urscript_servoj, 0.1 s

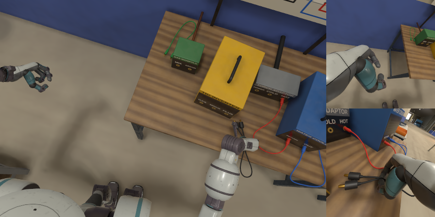R joints -2 32 21 105 -1 -86 84, 456 -692 10, 21 -2 -98, -5 -100 1, 0, tips 25 46 133, 28 65 135, 9 56 79. L joints 23 53 0 116 77 -88 50, 541 319 269, -28 -61 -74, -91 -7 40, 13, tips 24 -35 133, 26 -82 135, 9 -55 93. Torso joints 559. Base. Camera 195 -239 1381, 27 1 -96, 14 -99 3
servoj([-0.0358, 0.5570, 0.3747, 1.8262, -0.0249, -1.5061, 1.4670]) # right
rq_move(255) # right
set_thumb([0.025, 0.046, 0.133]) # right
set_index([0.028, 0.065, 0.135]) # right
set_middle([0.009, 0.056, 0.079]) # right
servoj([0.3938, 0.9237, -0.0038, 2.0286, 1.3498, -1.5420, 0.8783]) # left
rq_move(227) # left
set_thumb([0.024, -0.035, 0.133]) # left
set_index([0.026, -0.082, 0.135]) # left
set_middle([0.009, -0.055, 0.093]) # left
set_torso([0.559])
set_base([0.000, 0.000, 0.0000])

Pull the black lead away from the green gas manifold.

servoj([-0.0557, 0.5701, 0.3822, 1.8302, 0.0112, -1.4694, 1.4291]) # right
set_thumb([0.027, 0.065, 0.122]) # right
set_index([0.032, 0.046, 0.122]) # right
servoj([0.3935, 0.9237, -0.0035, 2.0296, 1.3497, -1.5420, 0.8790]) # left
